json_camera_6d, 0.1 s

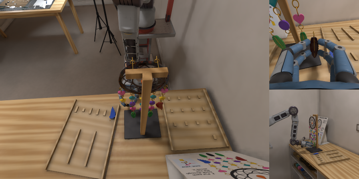R -37 79 720, -12 96 -27, -99 -10 10, 19, tips 19 -17 146, 18 18 146, -18 17 146, -18 -16 146. Base. Camera 1551, -2 -56 -83
{"arm": {"position": [-0.037, 0.079, 0.720], "rotation": [-0.073, -0.275, -0.959, -0.990, -0.097, 0.103], "gripper": 0.019, "thumb": [0.019, -0.017, 0.146], "index": [0.018, 0.018, 0.146], "middle": [-0.018, 0.017, 0.146], "ring": [-0.018, -0.016, 0.146]}, "base": [0.000, 0.000, 0.000]}

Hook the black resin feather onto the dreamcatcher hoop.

{"arm": {"position": [0.005, 0.083, 0.723], "rotation": [-0.027, -0.355, -0.935, -0.998, -0.045, 0.046], "gripper": 0.004, "thumb": [0.019, -0.013, 0.145], "index": [0.018, 0.009, 0.144], "middle": [-0.018, 0.010, 0.144], "ring": [-0.018, -0.009, 0.144]}, "base": [0.000, 0.000, 0.000]}
